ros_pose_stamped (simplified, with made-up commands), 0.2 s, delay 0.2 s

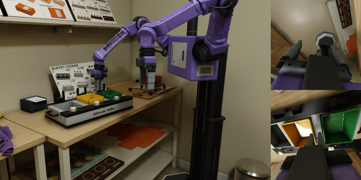R 597 -165 142, 7 3 -100, -87 -50 -7, 17. L 441 341 270, 0 0 -100, 0 -100 0, 94. Base. Camera 739 1235 472, -26 -94 -24, -96 26 1
right_pose: {position: {x: 0.5971, y: -0.1649, z: 0.1415}, orientation: {x: -0.864, y: 0.501, z: -0.020, w: 0.030}}
right_gripper: {position: 0.0166}
left_pose: {position: {x: 0.4413, y: 0.3408, z: 0.2697}, orientation: {x: 1.000, y: 0.000, z: 0.000, w: 0.000}}
left_gripper: {position: 0.0940}
base: {forward: 0.0000, left: 0.0000, turn_left: 0.000}

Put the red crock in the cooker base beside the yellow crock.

right_pose: {position: {x: 0.5296, y: -0.2691, z: 0.1737}, orientation: {x: -0.807, y: 0.589, z: -0.023, w: 0.025}}
right_gripper: {position: 0.0216}
left_pose: {position: {x: 0.4410, y: 0.3401, z: 0.2702}, orientation: {x: 1.000, y: 0.000, z: 0.000, w: 0.000}}
base: {forward: -0.0002, left: 0.0000, turn_left: 0.000}
